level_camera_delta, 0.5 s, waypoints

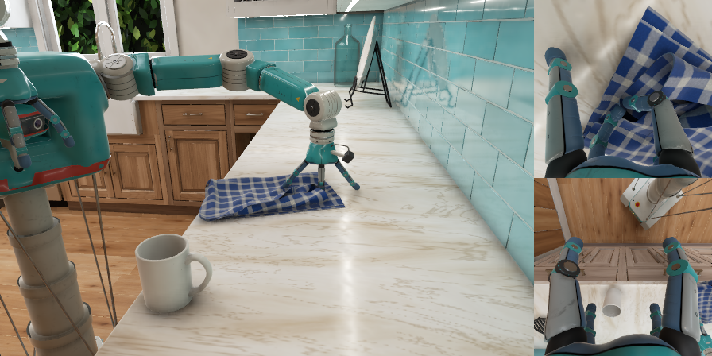R -402 168 601, 0 100 0, 81 0 58, 126, tips 0 -73 123, 72 0 123, 0 72 123, -72 0 123. L 126 390 928, 0 100 0, -13 0 -99, 0, tips 0 9 117, 89 0 114, 0 -5 115, -91 0 113. Camera 401, -1 36 93, 100 3 0

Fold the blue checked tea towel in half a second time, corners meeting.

R500500500500500500500 L500500500500500500499t500486494i496500503m500517490r509500506
